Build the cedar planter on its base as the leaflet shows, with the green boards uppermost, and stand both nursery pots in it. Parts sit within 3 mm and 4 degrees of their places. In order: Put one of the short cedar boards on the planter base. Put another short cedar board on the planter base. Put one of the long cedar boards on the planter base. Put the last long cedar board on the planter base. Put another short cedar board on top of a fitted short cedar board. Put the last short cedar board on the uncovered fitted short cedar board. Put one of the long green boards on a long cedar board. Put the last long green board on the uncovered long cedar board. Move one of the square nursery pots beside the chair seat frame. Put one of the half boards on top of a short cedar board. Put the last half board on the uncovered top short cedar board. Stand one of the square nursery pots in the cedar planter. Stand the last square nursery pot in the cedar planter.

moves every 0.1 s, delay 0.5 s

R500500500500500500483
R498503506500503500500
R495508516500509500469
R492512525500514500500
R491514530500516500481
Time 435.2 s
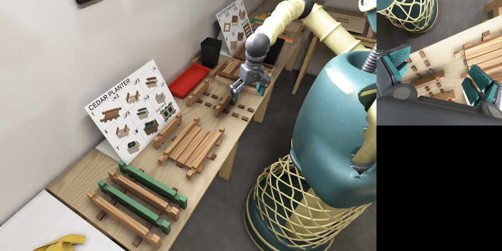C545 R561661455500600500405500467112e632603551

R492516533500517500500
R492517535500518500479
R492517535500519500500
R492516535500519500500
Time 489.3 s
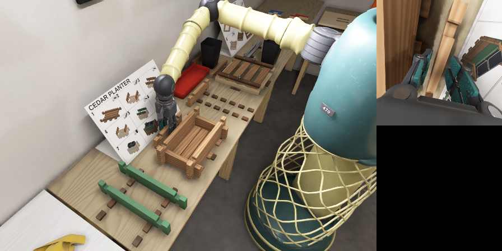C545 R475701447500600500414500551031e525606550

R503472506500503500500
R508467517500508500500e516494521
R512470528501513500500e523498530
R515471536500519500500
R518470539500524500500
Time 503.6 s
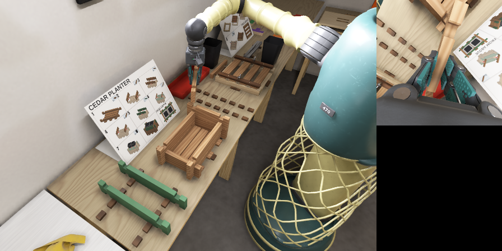C545 R505661483500600501400500505018e566610589

R491502449499481501500
R491502450499481501500e468488459
R490502450499481500500e469491457
R490502451500481500500e471492456
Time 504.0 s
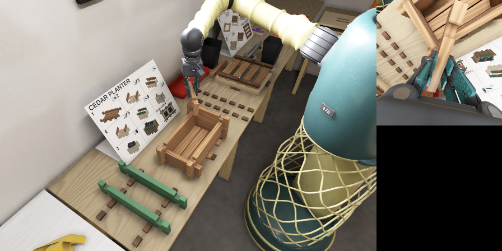C545 R501661458501600501404501473018e543597570

R490502451500481501500
R489503450499481501500
R489504449499482500500
R489508452499483500500
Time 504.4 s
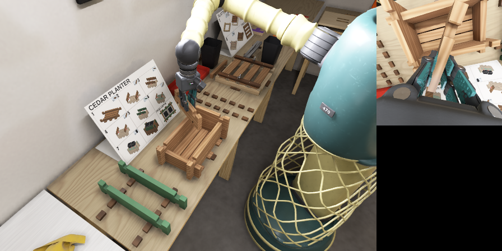C545 R498662439500600501414501449018e532591556

R490512457499485501500
R494519471499490501500e487511472
R498523484499494501500
R499516495
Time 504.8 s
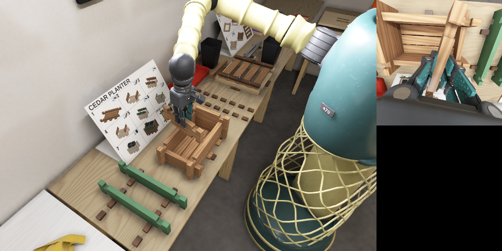C545 R492663414501600501434501425018e517587530

hold
R500500500
hold
hold
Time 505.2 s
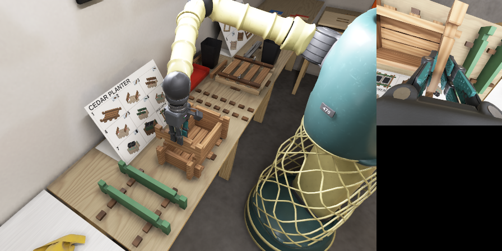C545 R490669401501600501447501415018e512589517

hold
R500500501
R500500501
hold
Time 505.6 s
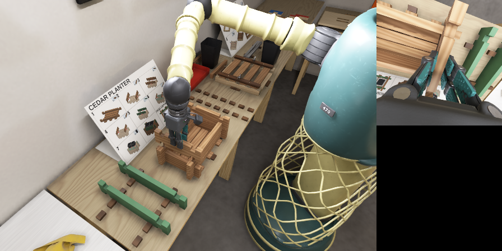C545 R490672400500600500448500414018e511591516

hold
R500501500
R500503500
R500504499
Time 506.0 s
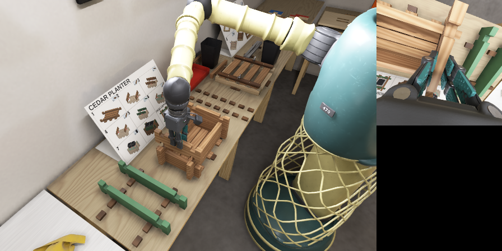C545 R489672400500600500448500415018e511591516

R500504499
R500504499
R501505499
R501505500
R500505500
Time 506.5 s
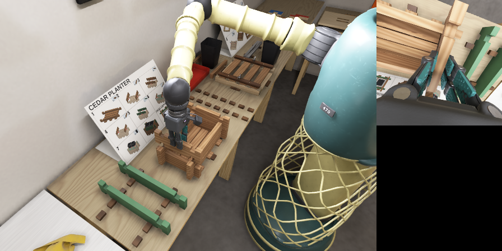C545 R489673400500600500448500415018e511592516

R500504500
R501504500
R501505499
R501505499
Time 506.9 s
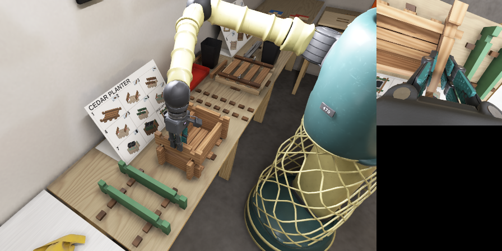C545 R489676400500600500448500415018e510592516

R501505500
R501507501500500499500
R500506500
R501505500
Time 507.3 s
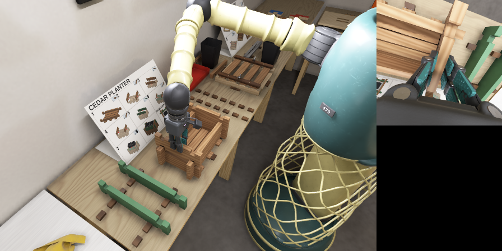C545 R489678400500600500448500415018e510593516

R501504500
hold
hold
hold
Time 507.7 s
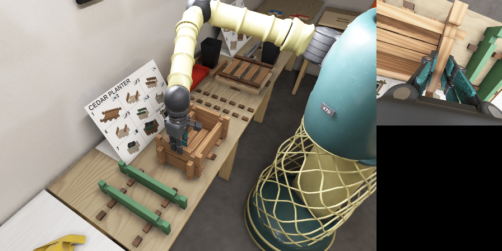C545 R489681400500600500449500414018e510594515

R500501500500500500520
hold
hold
hold
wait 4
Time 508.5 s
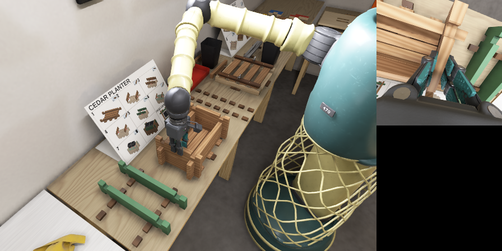C545 R490682400500600500448500414018e510595515

R500492498
R499480497
R496475493500500500508
R494478486
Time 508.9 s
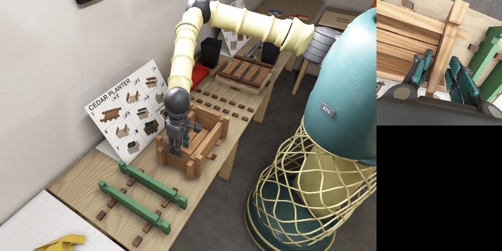C545 R489682400500600500448500414039e510595515

R490486477
R486495466e491502465
R484506460
R484516460
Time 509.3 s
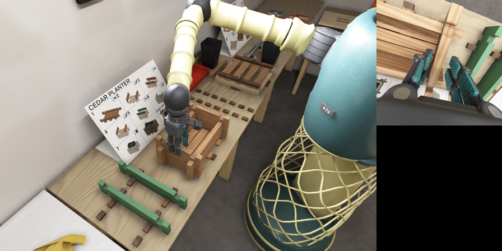C545 R489677399500600500448500414039e510593515

R485522463500501500500
R486527466
R488527472
R492523480
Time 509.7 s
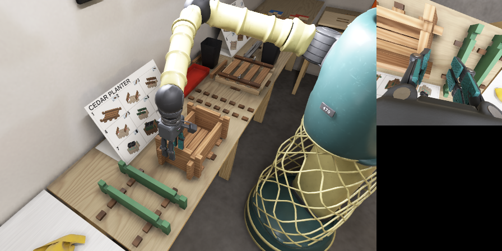C545 R483673385500600500448501414047e507592501

R496516489
R498507496
hold
hold
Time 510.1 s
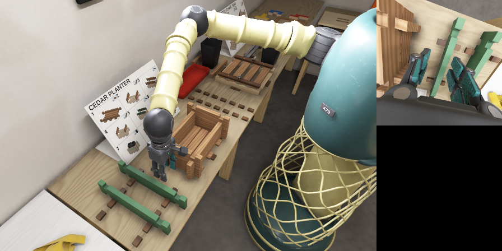C545 R477682372501600501448501415047e504596487

hold
R501510501500500501492
R500521502
R500527501
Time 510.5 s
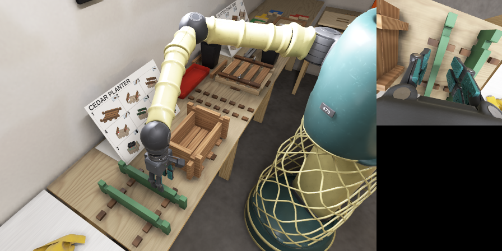C545 R475688368501600501448501415047e503600480

R500526500
R501521499
R501515499
R501508500
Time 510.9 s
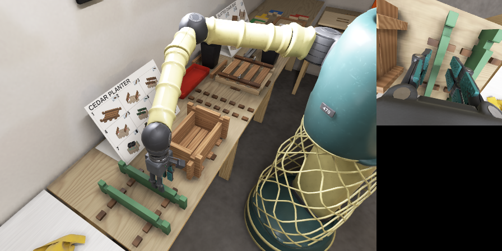C545 R475693368500600501448500415039e503602480

hold
hold
R500499500500500500461
hold
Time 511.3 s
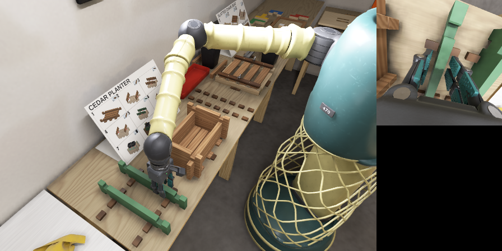C545 R475701368500600500448500415039e503606479

hold
hold
hold
hold
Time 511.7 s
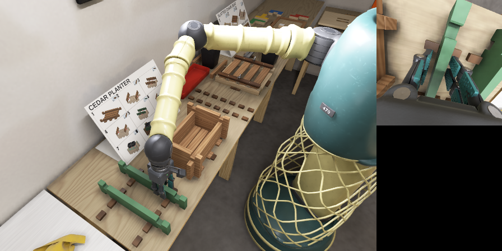C545 R475703368500600500448500415039e503607479

R501485500500501500500
R502468500
R505454504500504500500e502480510
R508450507500508500500
R511448511500513500500
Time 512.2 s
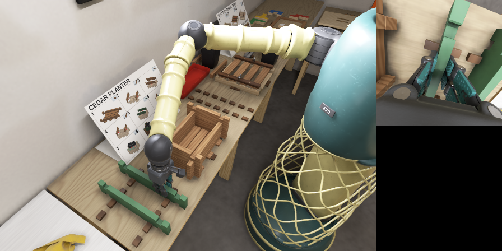C545 R475703368500600500448500415019e503607479

R516450514501517499500
R517454516501519500500
R516461517500519500500
R516475518500521500500
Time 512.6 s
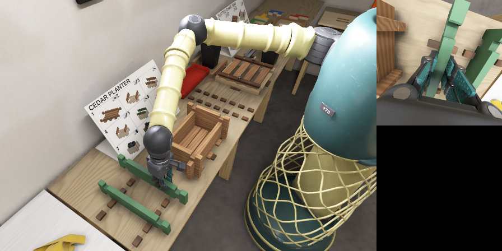C545 R477688369500600500443500418019e504599484

R518486520501524499500
R520492522501526499500
R522493523500527500500e507493525
R523494523500527500500
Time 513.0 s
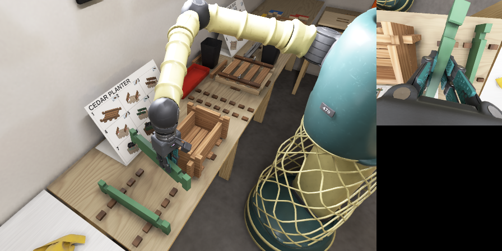C545 R482670375500600500427500432019e506589490

R522495523501527499500
R522497522501528499500
R524498522501528500500
R524497522501527500500
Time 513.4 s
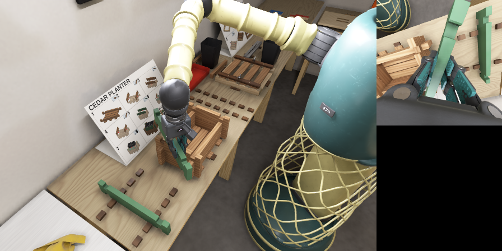C545 R490662384500600500407500462019e509582500

R522496521500526500500
R518500517500522500500e506500516
R515506513501517499500e503503511
R509515509501511499500
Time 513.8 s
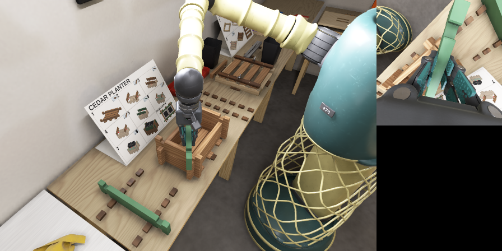C545 R500660394500600500400500504019e513579511

R504520505501506500500
R502514502
hold
hold
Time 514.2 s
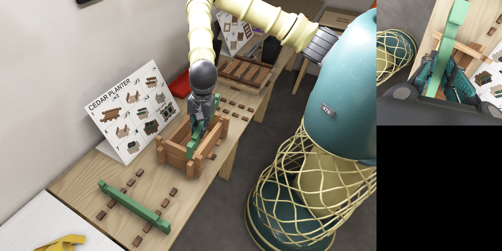C545 R510659403499600499409500542019e516576520

R501498500500500499500
R500499500
hold
R500500499
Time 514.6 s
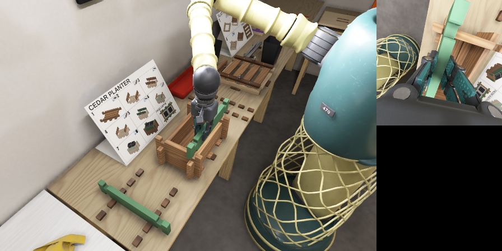C545 R512666406500600500414499552019e516579522

R500502499
R500504499
R499504498
R499504498
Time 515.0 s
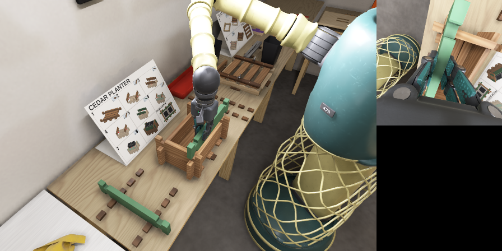C545 R512666406500600500414500552019e516579522

R500505499
R501505500
R500505500
R500505500
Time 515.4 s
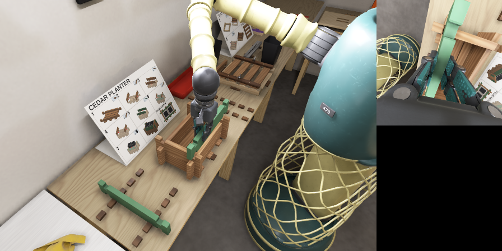C545 R512667406500600500414500552019e516579522

R500505500
R500505500
R500505500
R500505500
